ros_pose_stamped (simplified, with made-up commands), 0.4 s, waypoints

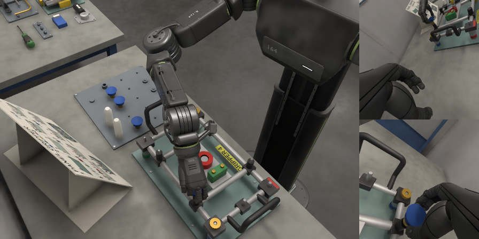R 545 43 153, -1 2 -100, 50 87 1, 28, tips 13 18 104, 21 59 105, 5 57 106, -8 34 50, -18 34 46. L 435 508 234, 0 0 -100, -64 77 0, 32, tips 12 -17 104, 20 -61 106, 5 -62 105, -8 -34 55, -18 -33 50. Base. Camera 891 315 943, -47 -46 -76, -71 70 1
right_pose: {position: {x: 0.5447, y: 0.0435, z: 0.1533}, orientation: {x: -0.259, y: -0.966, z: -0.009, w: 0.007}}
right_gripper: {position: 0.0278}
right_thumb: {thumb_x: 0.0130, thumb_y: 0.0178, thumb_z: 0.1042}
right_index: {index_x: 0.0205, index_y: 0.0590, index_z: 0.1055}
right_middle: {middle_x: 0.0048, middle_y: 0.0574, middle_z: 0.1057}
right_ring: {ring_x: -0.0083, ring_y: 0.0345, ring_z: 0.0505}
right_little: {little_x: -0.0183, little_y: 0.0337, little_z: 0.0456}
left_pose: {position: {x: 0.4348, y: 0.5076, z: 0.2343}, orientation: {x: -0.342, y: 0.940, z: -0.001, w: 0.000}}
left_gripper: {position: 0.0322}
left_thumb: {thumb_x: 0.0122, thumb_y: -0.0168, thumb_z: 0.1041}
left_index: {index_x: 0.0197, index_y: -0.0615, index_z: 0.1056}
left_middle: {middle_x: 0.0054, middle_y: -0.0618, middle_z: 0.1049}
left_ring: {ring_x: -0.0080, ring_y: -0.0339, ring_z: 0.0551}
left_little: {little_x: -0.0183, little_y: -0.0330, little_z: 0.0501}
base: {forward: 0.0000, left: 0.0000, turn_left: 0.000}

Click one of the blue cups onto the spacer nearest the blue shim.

right_pose: {position: {x: 0.5444, y: 0.0440, z: 0.1504}, orientation: {x: -0.193, y: -0.981, z: -0.007, w: 0.008}}
right_gripper: {position: 0.0137}
right_thumb: {thumb_x: 0.0135, thumb_y: 0.0202, thumb_z: 0.1042}
right_index: {index_x: 0.0203, index_y: 0.0570, index_z: 0.1052}
right_middle: {middle_x: 0.0048, middle_y: 0.0550, middle_z: 0.1050}
right_ring: {ring_x: -0.0084, ring_y: 0.0337, ring_z: 0.0512}
right_little: {little_x: -0.0181, little_y: 0.0338, little_z: 0.0455}
left_pose: {position: {x: 0.4348, y: 0.5076, z: 0.2343}, orientation: {x: -0.342, y: 0.940, z: 0.000, w: 0.001}}
base: {forward: 0.0000, left: -0.0001, turn_left: 0.000}
